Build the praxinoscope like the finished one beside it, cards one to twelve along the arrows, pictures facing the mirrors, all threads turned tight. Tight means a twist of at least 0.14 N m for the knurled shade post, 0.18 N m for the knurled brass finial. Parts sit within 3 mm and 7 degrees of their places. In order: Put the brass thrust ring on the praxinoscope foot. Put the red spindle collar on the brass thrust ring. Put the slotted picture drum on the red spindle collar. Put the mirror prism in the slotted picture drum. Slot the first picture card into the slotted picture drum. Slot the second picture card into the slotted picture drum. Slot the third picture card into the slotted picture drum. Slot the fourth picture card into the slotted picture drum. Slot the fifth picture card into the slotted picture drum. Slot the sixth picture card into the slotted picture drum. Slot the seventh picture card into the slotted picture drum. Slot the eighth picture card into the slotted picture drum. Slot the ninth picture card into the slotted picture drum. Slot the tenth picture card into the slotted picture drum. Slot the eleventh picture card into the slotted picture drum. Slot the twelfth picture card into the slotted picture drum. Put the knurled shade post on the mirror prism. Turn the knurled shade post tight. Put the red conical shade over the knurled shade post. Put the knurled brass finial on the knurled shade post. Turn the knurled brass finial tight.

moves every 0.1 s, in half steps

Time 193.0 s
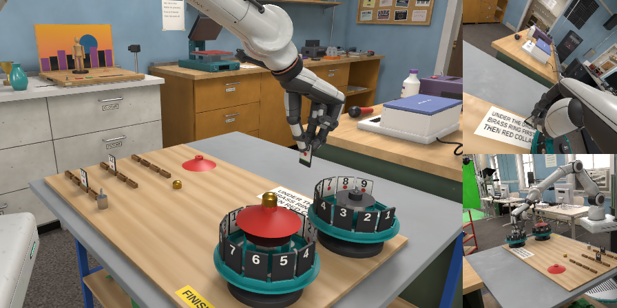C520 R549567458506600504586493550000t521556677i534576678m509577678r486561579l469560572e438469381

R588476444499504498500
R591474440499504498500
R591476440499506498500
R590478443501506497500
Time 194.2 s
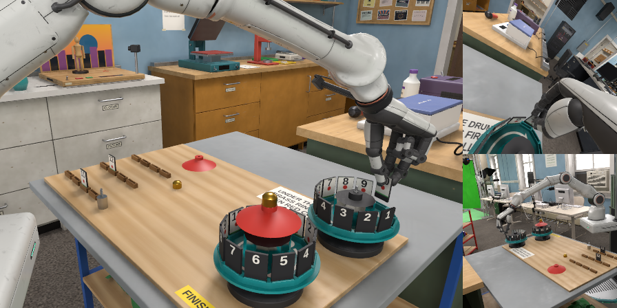C520 R585578436506600503590493543000t521556677i534576678m509577678r486561579l469560572e461487378

R497508499
R497504499
R497502499
hold
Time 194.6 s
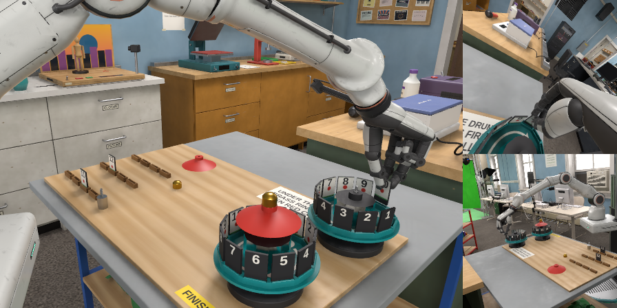C520 R585580436507600503590493543000t521556677i534576678m509577678r486561579l469560572e461488378

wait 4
R496498497
hold
hold
hold
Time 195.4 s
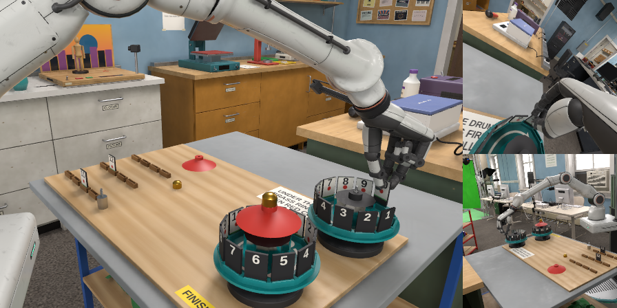C520 R585580436507600503590493543000t521556677i534576678m509577678r486561579l469560572e461487378

R498502501499502498500
R496508502497502499500
R496514502
R498516501497498499500
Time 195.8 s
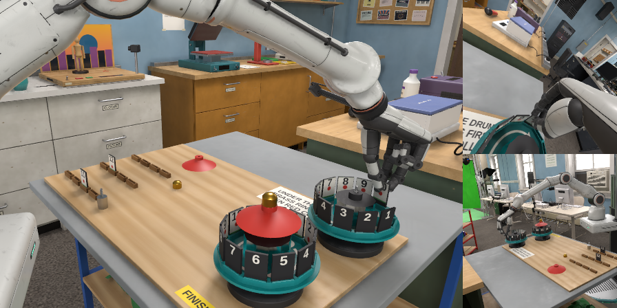C520 R585582436507600502590493543000t521556677i534576678m509577678r486561579l469560572e461488379

R494512505500486500500
R489502513500474500500
R486496516500468500500
R484498517502466499500
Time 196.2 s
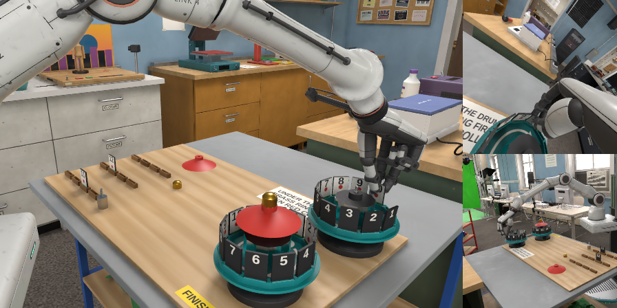C520 R583583439507600502582493557000t521556677i534576678m509577678r486561579l469560572e462490379

R482498514503466501500
R482498514503466501500
R482498514503466501500
R481498512503470501500
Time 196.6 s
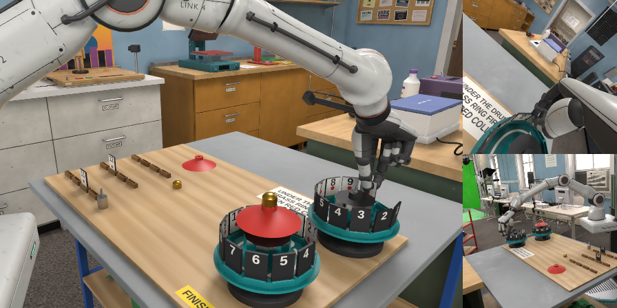C520 R579584443507600504564493576000t521556677i534576678m509577678r486561579l469560572e464492377

R489496505503482501500
R496498500501494502500
hold
hold
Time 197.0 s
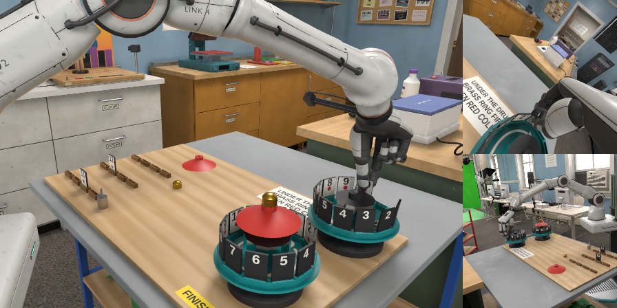C520 R578583444506600505558493581000t521556677i534576678m509577678r486561579l469560572e465493377

hold
hold
hold
hold
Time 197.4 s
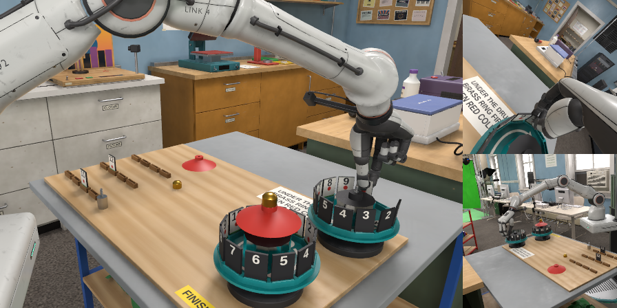C520 R578583444506600505558493581000t521556677i534576678m509577678r486561579l469560572e465493377

hold
hold
hold
hold
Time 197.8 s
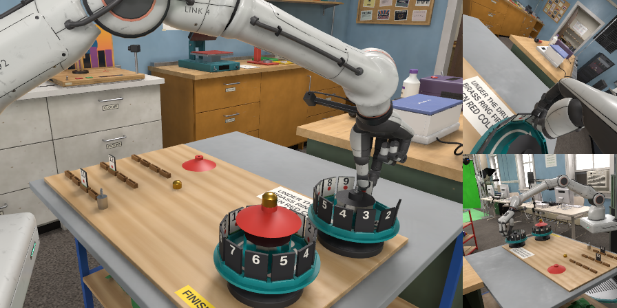C520 R578583444506600505558493581000t521556677i534576678m509577678r486561579l469560572e465493377

hold
hold
hold
Rt501505499i499497499m500497499
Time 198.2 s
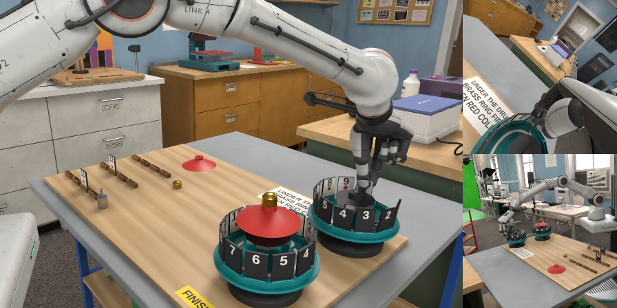C520 R578583444506600505558493581000t521556677i534576678m509577678r486561579l469560572e465493377

Rt500501500i500499500m500499500
Rt500499500i500501500m500501500
Rt500499500i500502500m500502500
Rt500498500i500502500m500503500
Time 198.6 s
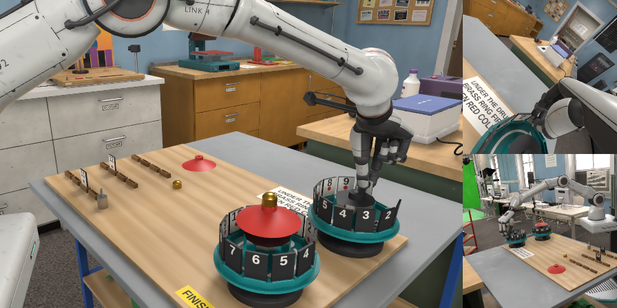C520 R578583444506600505558493581003t521554677i534577678m509578678r486561579l469560572e465493377

Rt500497500i500503500m500503500
Rt500494500i500507500m500506500r500499502l500499502
Rr500497509l501497508
Rr500498506l501498505
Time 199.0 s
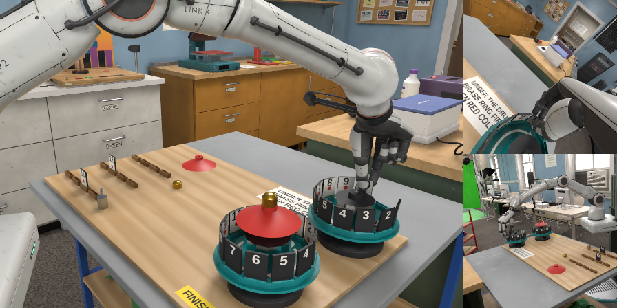C520 R578583444506600505558493581014t521548677i534584678m509584678r486560583l469558575e465493377

Rr500496506l501498507
Rr500497505l501499506
hold
Rr500500503
